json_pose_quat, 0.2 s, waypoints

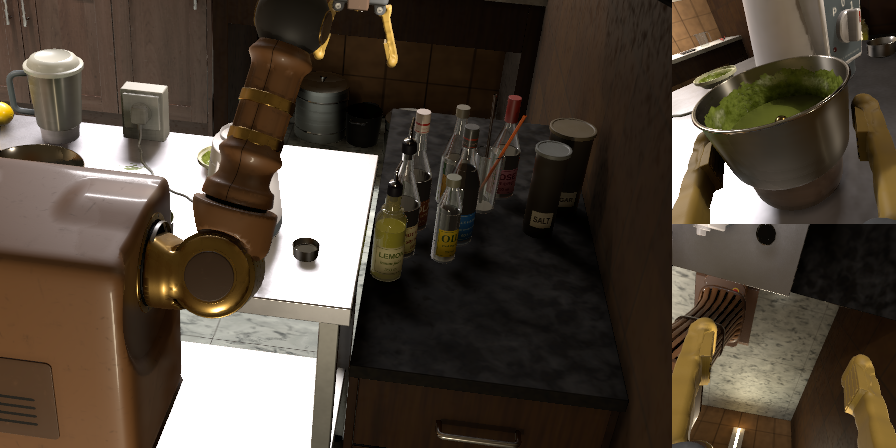R 493 -355 1332, 0 0 -100, 0 -100 0, 100. L 499 21 931, 79 -61 -7, -61 -79 0, 100. Camera -868 -455 1857, 85 7 -52, 12 -99 6
{"right": {"position": [0.493, -0.355, 1.332], "rotation": [0.001, -1.000, -0.001, 0.001], "gripper": 0.100}, "left": {"position": [0.499, 0.021, 0.931], "rotation": [0.220, 0.693, -0.239, 0.644], "gripper": 0.100}}

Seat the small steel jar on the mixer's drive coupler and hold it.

{"right": {"rotation": [0.001, -1.000, 0.000, 0.001]}, "left": {"position": [0.502, 0.018, 0.930]}}
